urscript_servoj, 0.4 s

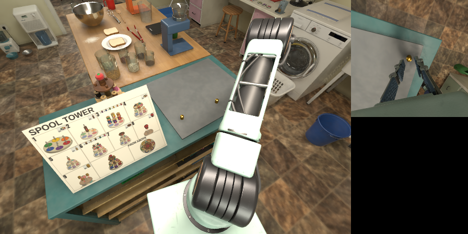R joints 39 61 -15 61 15 59 -8, 480 -464 59, 0 0 -100, -72 -69 0, 33. Torso joints 431. Base. Head -18 54. Camera -11 113 697, 56 -18 -81, -30 -95 0
servoj([0.6738, 1.0718, -0.2599, 1.0650, 0.2692, 1.0345, -0.1375])
rq_move(194)
set_torso([0.431])
set_base([0.000, 0.000, 0.0000])
set_head([-0.3063, 0.9487])

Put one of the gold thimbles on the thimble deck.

servoj([0.6775, 1.1010, -0.2539, 1.0679, 0.2731, 1.0022, -0.1412])
rq_move(226)
set_base([0.000, 0.000, -0.0001])
